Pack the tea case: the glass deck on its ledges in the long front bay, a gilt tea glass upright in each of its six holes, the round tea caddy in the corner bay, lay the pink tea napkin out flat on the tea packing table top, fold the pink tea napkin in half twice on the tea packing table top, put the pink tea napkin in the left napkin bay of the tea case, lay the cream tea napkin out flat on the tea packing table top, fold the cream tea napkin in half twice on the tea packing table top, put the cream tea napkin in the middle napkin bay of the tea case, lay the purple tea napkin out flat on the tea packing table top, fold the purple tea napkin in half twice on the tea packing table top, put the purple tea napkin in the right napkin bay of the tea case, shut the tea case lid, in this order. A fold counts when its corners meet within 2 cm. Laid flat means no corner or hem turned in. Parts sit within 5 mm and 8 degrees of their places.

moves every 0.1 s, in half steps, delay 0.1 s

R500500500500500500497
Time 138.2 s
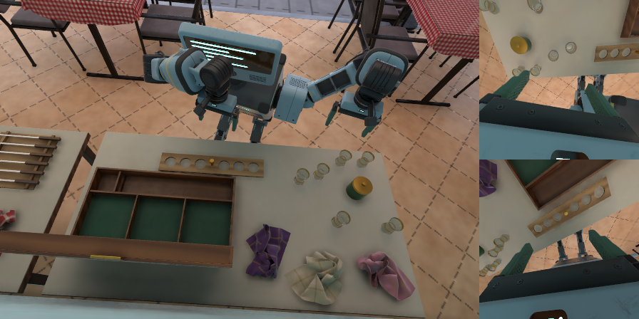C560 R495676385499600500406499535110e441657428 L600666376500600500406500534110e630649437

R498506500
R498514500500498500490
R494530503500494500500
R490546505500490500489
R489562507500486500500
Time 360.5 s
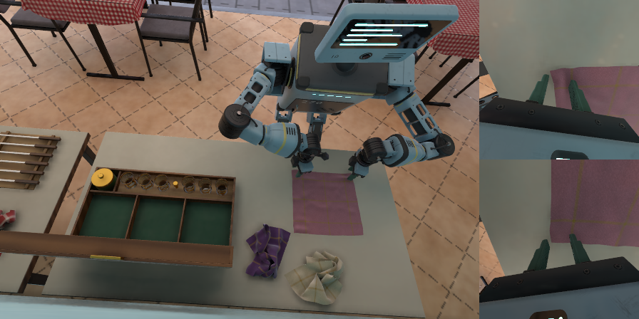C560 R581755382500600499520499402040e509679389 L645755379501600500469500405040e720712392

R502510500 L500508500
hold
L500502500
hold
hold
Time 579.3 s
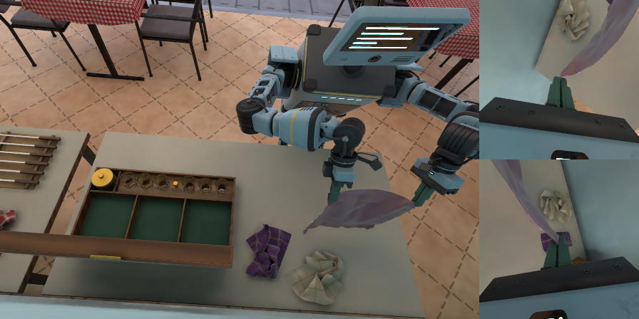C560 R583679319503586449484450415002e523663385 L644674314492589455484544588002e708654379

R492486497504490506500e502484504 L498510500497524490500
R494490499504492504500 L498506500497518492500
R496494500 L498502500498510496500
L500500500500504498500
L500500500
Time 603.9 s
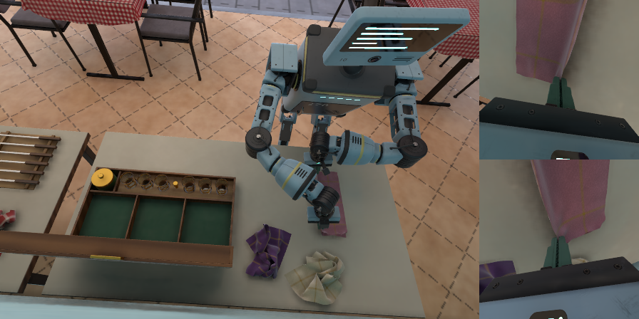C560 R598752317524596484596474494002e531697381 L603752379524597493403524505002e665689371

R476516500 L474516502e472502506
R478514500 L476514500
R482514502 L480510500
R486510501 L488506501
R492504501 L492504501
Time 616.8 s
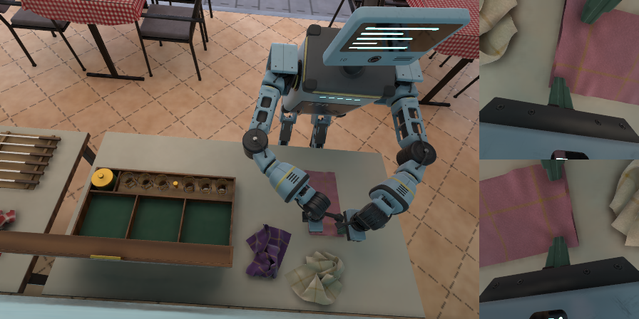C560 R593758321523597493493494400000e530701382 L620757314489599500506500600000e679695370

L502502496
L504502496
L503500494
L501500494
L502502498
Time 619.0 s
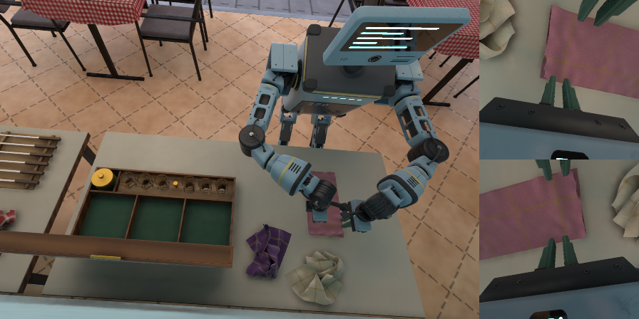C560 R593746330519598495493497400019e526696382 L620746322486599501506500600019e690690370

R500494526e492488501 L500490528500500502500
R500496518502500504500 L500492520502500502500
R501498510 L499496510
R503498506
R500500502500500500504 L500500502500500500504
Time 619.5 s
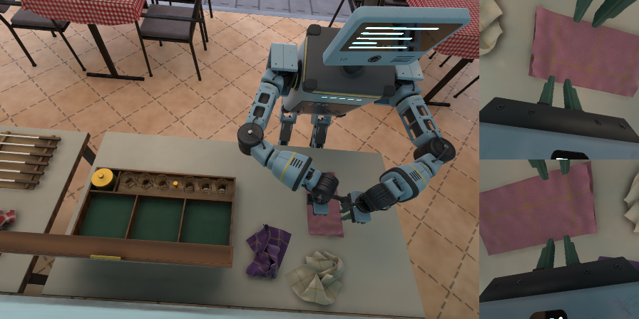C560 R593745335515599497493498400019e524694382 L620744328484599501506500600019e694690370

hold
R500500500500498500497 L500500500500500500497
hold
hold
R500502502500502500503 L500502504500500500503
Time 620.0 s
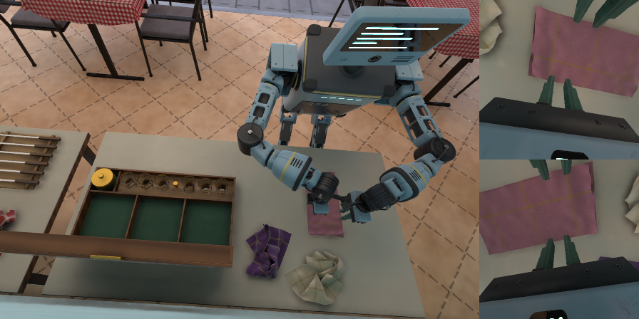C560 R593745335515599497494498400020e524694383 L620744328484599501506500600020e694690370

R503502508500502500512 L499502510500500500511
R503506514 L499504516
R502508518500500500512 L500506524500500500511
R504510522 L501510532
R504512526500500500511 L501512534500500500510
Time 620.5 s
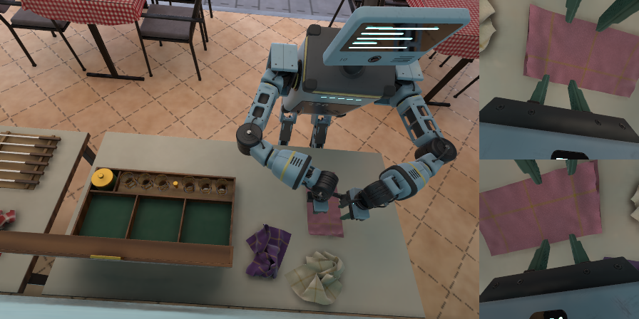C560 R594746338515599497493498400044e523695383 L620745332484599501506500600042e697691371

R507514530 L501512536
R506512528500498500510 L501510536500500500511
R506514526 L501512534
R504518522 L501514532
R501524516 L500520526e510504503
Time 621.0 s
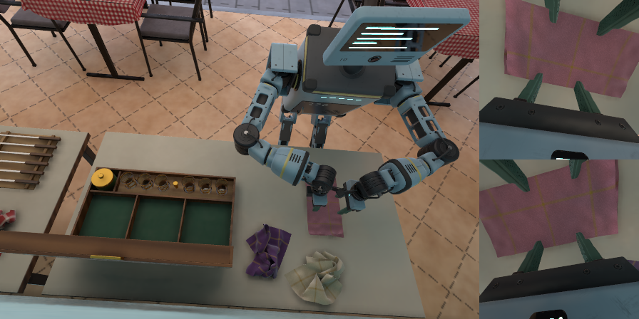C560 R596750346515599497494498400065e521698385 L620749342484599501505500600063e701694372

R501526510 L500526518
R501524506 L499528512
R502522504 L499526506500500500505
R502516502 L500518504
R502510500 L502512502
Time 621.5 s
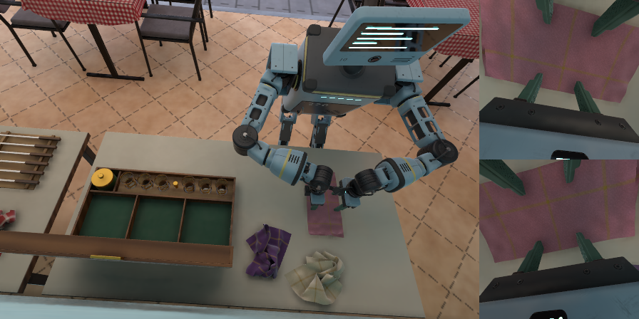C560 R596757348515599497494498400065e520701386 L620755346484599501505500600068e701696373

R500504500 L502506500500500500497
L500502500
R500500500
hold
hold
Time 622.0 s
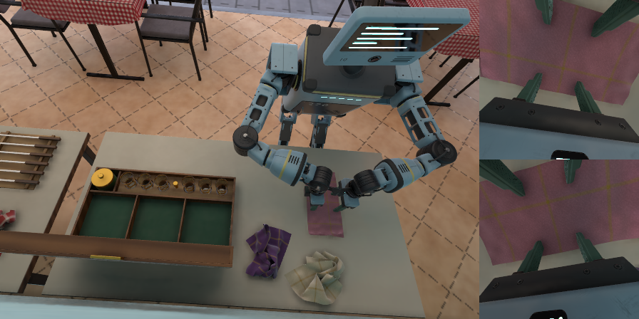C560 R596757348515599497494498400065e520702386 L620756346484599501505500600065e702697373

hold
R500502500 L500504500
R500506500 L500510500
R500510500 L498514500
R502510500 L498512500
R502512500 L500514500
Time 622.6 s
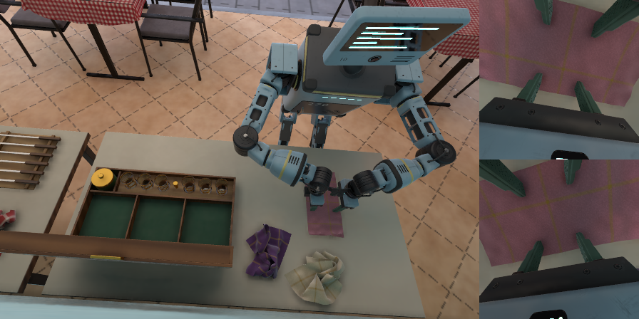C560 R596758348515599497494498400065e521702386 L620758346484599501505500600065e701698373

R500510500 L500512500
R500508500 L500508500
hold
hold
L500506500
R500506500500500500490 L500506500500500500491
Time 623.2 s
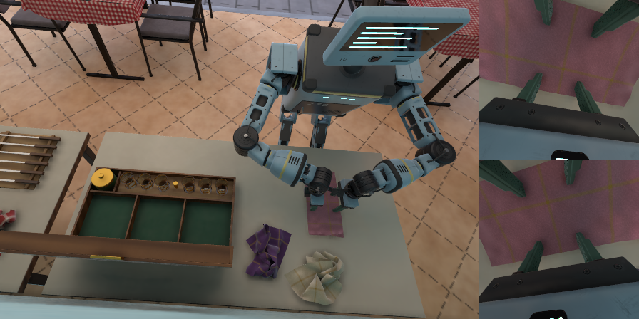C560 R596758348515599498494499400065e521702386 L620758346484599501505500600065e701698373

R500506500500500500490
L500506500500500500495
R500506500500500500504 L500506500500500500503
hold
R500508500
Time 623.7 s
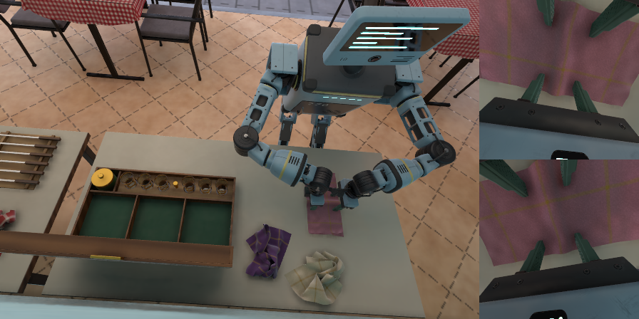C560 R596758348515599498494499400059e521702386 L620758346484599501505500600056e701698373

R500508500500500500490 L500508500500500500496
R500508500500500500490
R500508500500500500490
R500506500500500500504 L502506498
R500508500500500500497 L502506498500500500493
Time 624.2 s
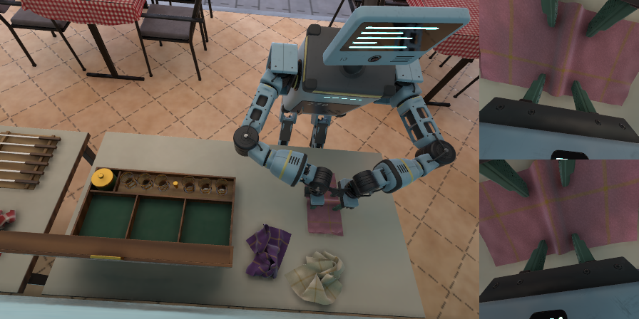C560 R596758348515599498494499400048e521702386 L620758346484599501506500600052e701698373

hold
L500508500
R498506500
R498508500500500500492 L500506500500500500494
hold
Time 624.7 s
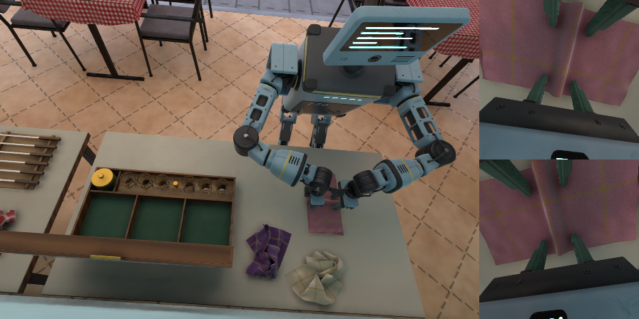C560 R596758348515599498494499400039e521702386 L620758346484599501505500600039e701698373

R500508500500500500503
hold
R500508500500500500490 L500508500500500500494
R498506500500500500490
hold
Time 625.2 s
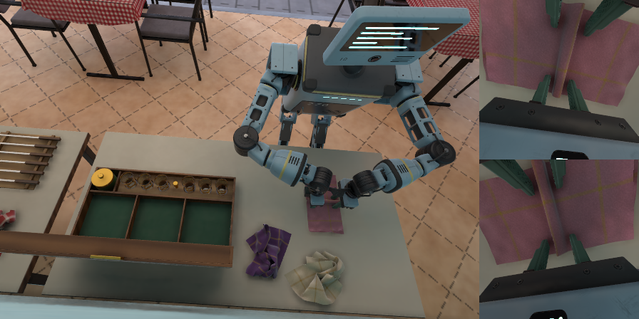C560 R596758348516599498494499400032e521702386 L620758346484599501505500600034e701698373

R500508500500500500504 L502506498
R500508500500500500497 L502506500500500500494
hold
L500508500
hold
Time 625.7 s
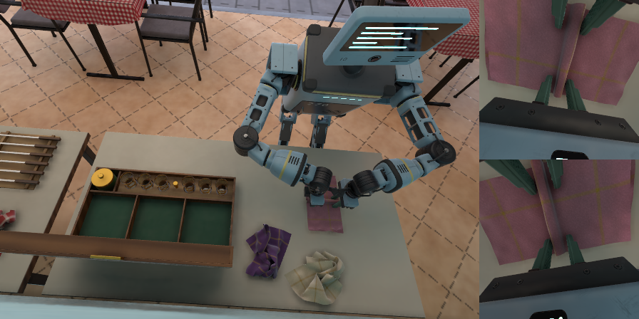C560 R596758348516599498494499400029e521702386 L620758346484599500505500600028e701698373

R498508500500500500492 L500508500502500500494
hold
L502506498
hold
R500508498500500500495 L500508498500500500493
hold
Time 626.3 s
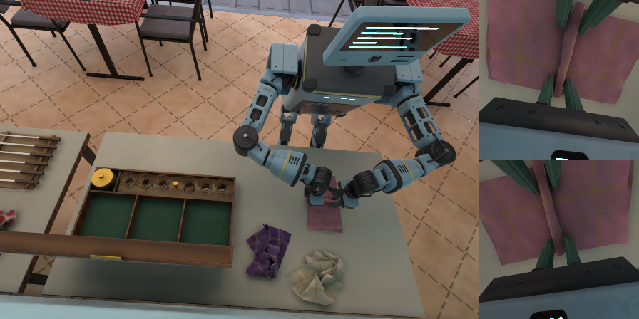C560 R596758348516599497494498400017e521703386 L620758346483599501506500600016e701698373

hold
L502506500
R498508500500500500493 L502506500500500500494
L500508498
L500508498500500500494
L502508500500500500494
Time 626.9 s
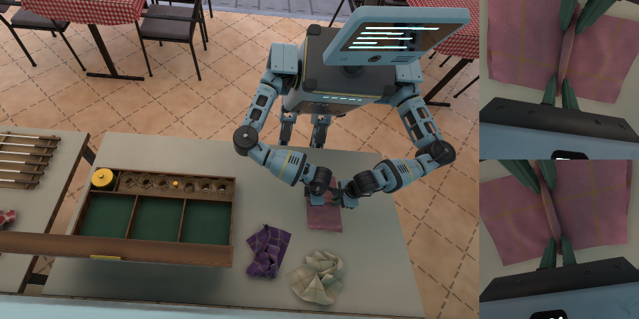C560 R596758348516599497494498400012e521703386 L620758346483599501505500600009e701698373

R498508500502500500494
R498508500502500500494
hold
R496510502500500502503 L502508500500500498505
R496510502502500502495 L502508500500500498490
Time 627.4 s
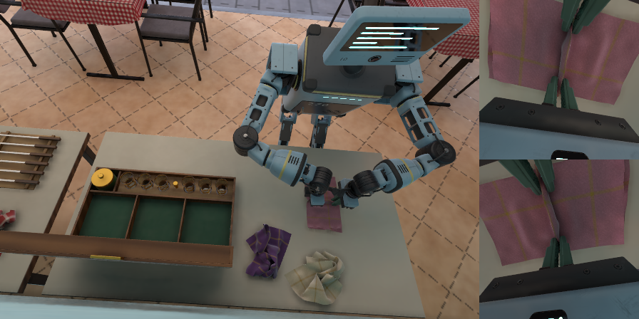C560 R597758348516599497494498400008e521703386 L620758346483599501505500600010e701698373

hold
L502508500502500500500
hold
hold
R498508502
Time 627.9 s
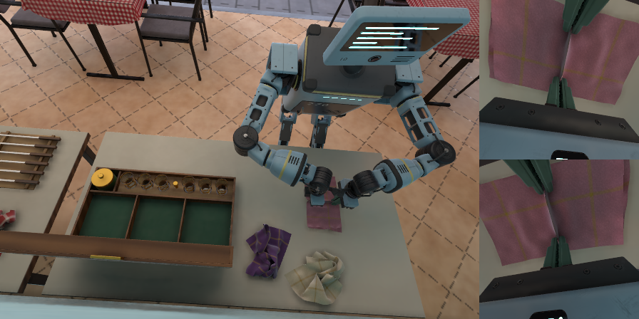C560 R597758348516599497494498400002e521702386 L620758346483599501505500600003e701698373

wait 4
R496506498 L502504498
R496500496 L502498496
R497490494 L501488492
R497478490 L501476488500500498500
R497470488 L501468488
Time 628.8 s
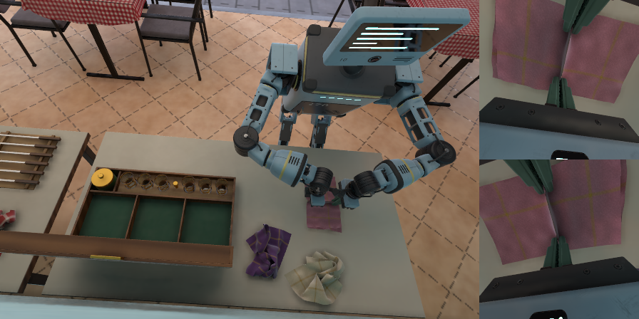C560 R596756346516599498494499400002e521701385 L620755345483599501506500600003e701697373

R497466488 L499466486500500498500
R495466486500502502500 L499466484
R495466484 L500466482
R497466484 L502466482500500498500
R497468484 L503466484
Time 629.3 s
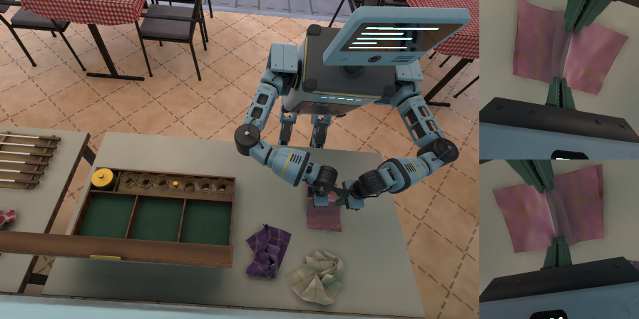C560 R596746343515599498493499400002e522697384 L619745341484599501506500600003e699692372

R496466482 L502468480
R496466480 L502470480
R496468480 L502468480
R496468480 L502468480
R496468480 L502468480e490476497
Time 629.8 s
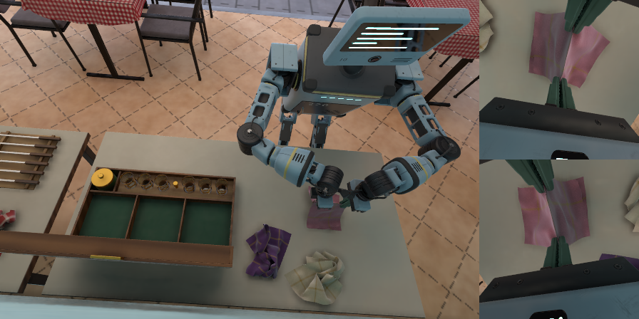C560 R596737337515599498493499400002e525692382 L619736335484599501506500600003e696688371

R496470478 L500468480e488476497
R496468478 L500468478e486480497
R496468478 L500470478e486482497
R496472480 L502472480
R496476482e512480495 L502476482
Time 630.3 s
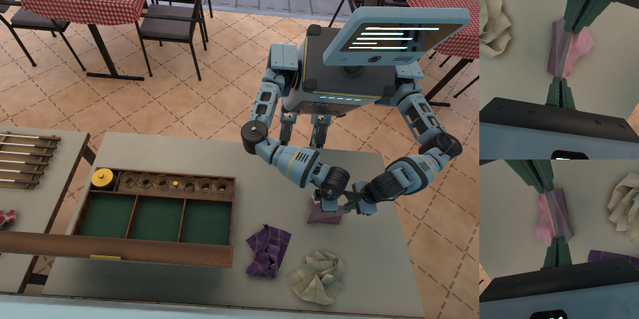C560 R595729332515599498493499400002e529688380 L619728330484599501506500600003e693682370

R497482486e508482497 L503482488
R497490492 L501490494
L502496496
hold
hold
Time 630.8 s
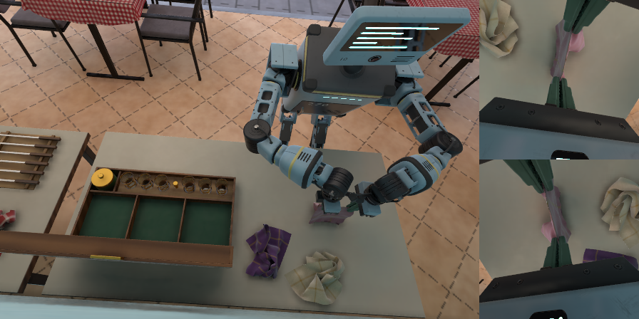C560 R595726330515599498493499400002e530685380 L619725328484599501506500600003e691681370

hold
hold
hold
hold
hold
